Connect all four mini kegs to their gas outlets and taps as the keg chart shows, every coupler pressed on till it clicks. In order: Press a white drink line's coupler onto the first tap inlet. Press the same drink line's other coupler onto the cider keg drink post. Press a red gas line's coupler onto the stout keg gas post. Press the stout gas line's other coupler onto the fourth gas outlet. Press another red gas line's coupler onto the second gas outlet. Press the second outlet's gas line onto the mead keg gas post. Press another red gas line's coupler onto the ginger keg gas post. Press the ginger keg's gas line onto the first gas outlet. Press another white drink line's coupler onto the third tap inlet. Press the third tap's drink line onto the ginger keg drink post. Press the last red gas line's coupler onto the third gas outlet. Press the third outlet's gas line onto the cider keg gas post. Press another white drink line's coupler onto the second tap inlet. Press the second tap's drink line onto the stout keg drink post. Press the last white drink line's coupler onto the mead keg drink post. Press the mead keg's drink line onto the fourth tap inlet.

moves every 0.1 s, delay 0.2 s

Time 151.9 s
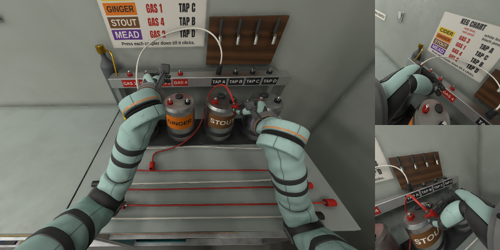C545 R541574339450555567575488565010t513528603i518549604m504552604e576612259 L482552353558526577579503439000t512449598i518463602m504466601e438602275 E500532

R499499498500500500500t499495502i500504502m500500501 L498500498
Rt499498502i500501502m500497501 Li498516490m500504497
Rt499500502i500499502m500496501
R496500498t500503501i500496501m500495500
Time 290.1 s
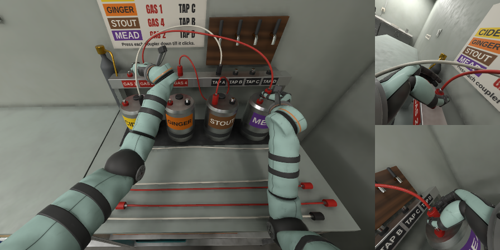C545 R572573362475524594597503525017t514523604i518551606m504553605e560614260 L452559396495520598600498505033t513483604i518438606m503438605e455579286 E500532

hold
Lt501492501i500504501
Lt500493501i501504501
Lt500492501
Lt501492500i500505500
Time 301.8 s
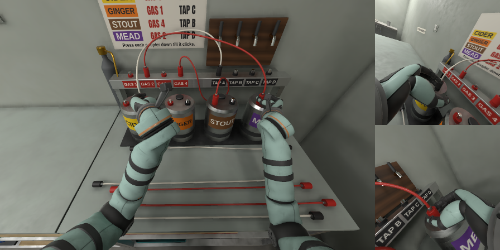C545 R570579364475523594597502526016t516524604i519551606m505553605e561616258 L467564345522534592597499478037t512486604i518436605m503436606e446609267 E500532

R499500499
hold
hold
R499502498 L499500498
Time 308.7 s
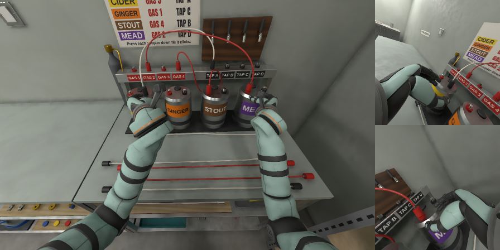C544 R565579368474524594597502526037t513515605i518564605m503564605e556616265 L462565348521533592597500477037t512486604i518436605m503436606e437611271 E500532

R500501496496495494500 L483518495495505505500t500496500i500503500m500502500
R500500494495494493500 L481522495494505506500t500501500i500500501m500500501
R501500493494494492500 L481524495494506507500t500501500i500499500m500499500e492502497
R501501493494495492500 L481524494494507507500i500499500m500499500
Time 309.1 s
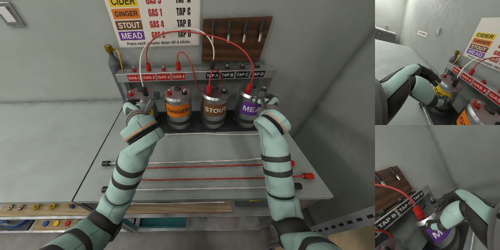C544 R565579366471531591595496531035t513516605i517563605m503563605e560615264 L457571346524540588596505471032t513483604i518438605m503438605e429615266 E500532

R500501493494494492500 L482523494493506506500
R501500492494494492500 L483522494493506507500e496500499
R502501492494494492500 L485521494494506507500
R501501492494494492500 L487519494494506507500
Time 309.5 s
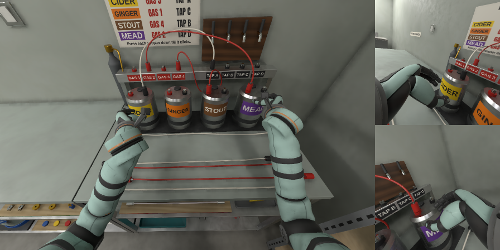C544 R567579363468542585591488540035t513516605i517563605m503563605e566614264 L450581343528551581591513461035t512484604i518437605m503437606e417618260 E500532

R501501491494494492500 L489517495493506507500
R502501491494494493500 L490515495493506507500
R502501491494494493500 L490514494493507507500
R502501491494494492500 L490514494493507507500e505497508
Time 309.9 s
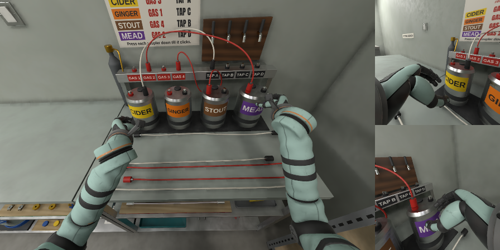C544 R568579359467553578585481549035t513516605i517563605m503563605e572613263 L446588340528562573585519451035t512484604i518437605m503437606e409618256 E500532

R502501490494494492500 L491514494494506507500
R502501489493494492500 L491513495494506507500
R502501489493494492500e531492487 L492513495494506506500
R502501490494494492500 L492513494494506506500
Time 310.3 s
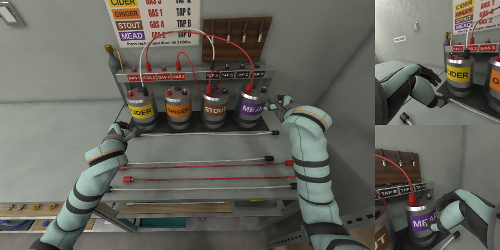C544 R570580354467564570578476558035t513516605i517563605m503563605e578611262 L443594337528572564577523441035t512484604i518437605m503437606e401617253 E500532

R502501490494494492500 L492513494493506507500
R502501489494494492500 L493513493493506507500
R502502488493494492500 L494513492494507507500
R502502488493494493500 L493512492494507507500e511499512
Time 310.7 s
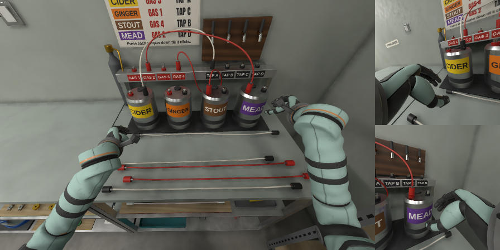C544 R573580349470573561569473567035t513516605i517563605m503563605e585607261 L440598334525580554568525431035t512484604i518437605m503437606e397616250 E500532

R502501488494494493500 L493513491493506507500
R502501488494494492500 L493513491493506507500
R503502487493494492500 L493512492494506507500
R503502487493494493500 L493512493494506507500
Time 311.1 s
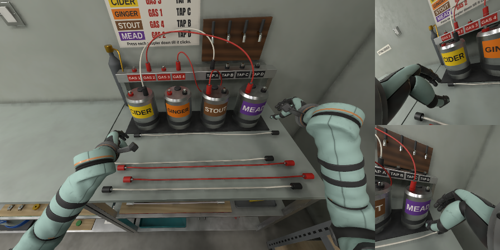C544 R575581344474582552559471575035t513516605i517563605m503563605e591604259 L439603330520588544558525422035t512484604i518437605m503437606e392614248 E500532

R502501487493494492500 L495512494493506507500
R502501487493494492500 L495512493493506507500
R503502486494493493500 L495511492493506507500
R504505486494494493500 L495511491493506507500
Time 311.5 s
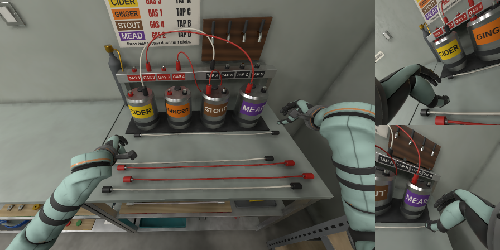C544 R578582338480589541549472583035t513516605i517563605m503563605e598600256 L437606327513593533547524415035t512484604i518437605m503437606e389613247 E500532

R505508486493494492500 L495510491494506507500
R506511486493494492500 L495510492494506506500
R506513486494494493500 L495511491493506506500
R508516485494494493500 L496510490493506507500
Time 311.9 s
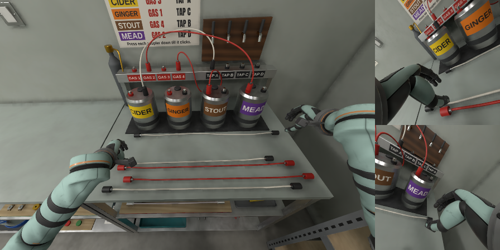C544 R582585331488594532537475589035t513516605i517563605m503563605e603598251 L436609322505597524535520409035t512484604i518437605m503437606e387612246 E500532

R509518484493494492500 L497509490493506507500
R510520484493494492500 L498509491493506507500
R510521483494494492500 L498510491493506507500
R510522482494495492500 L498509491493506507500
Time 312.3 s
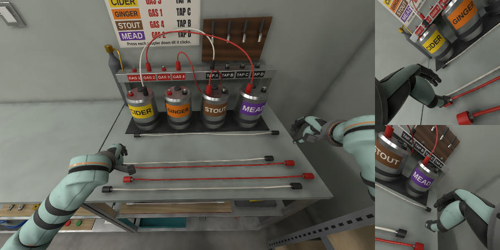C544 R588593324496597522526479594035t513516605i517563605m503563605e607598241 L436612318496599514524514404035t512484604i518437605m503437606e388612247 E500532

R510522482494495492500 L499508491494505506500
R509520484494495493500e497511469 L498507492494505506500
R508518486495496494500 L497507493494504505500
R506513490496497496500 L497507496496503503500
